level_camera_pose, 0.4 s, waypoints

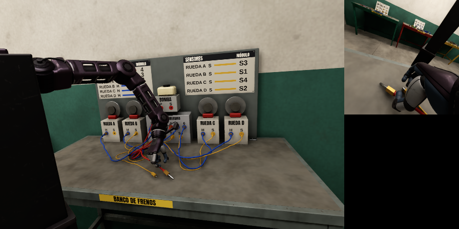R -66 377 725, 27 95 -17, -55 0 -83, 14, tips 14 20 90, 14 58 91, 5 36 62, -8 34 56, -18 33 50. Base. Camera 423, -2 22 97, 100 7 0
R483594431527595483445500417014t500500500i500500500m500500500r500500500l500500500 B500500500

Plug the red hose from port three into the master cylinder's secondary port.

R484603432516598486432500426014t500500501i500501500l500500501
